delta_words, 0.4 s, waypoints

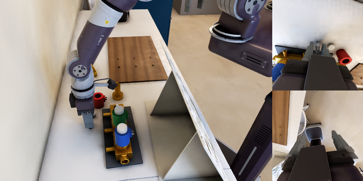R 311 355 1150, 0 100 0, 77 0 64, 94. L -149 534 500, 1 100 0, -17 0 99, 30. Base. Camera 571, 1 63 78, 100 -2 0

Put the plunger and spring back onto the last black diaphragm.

R right 0 L right 1 down 14 tipaway 0
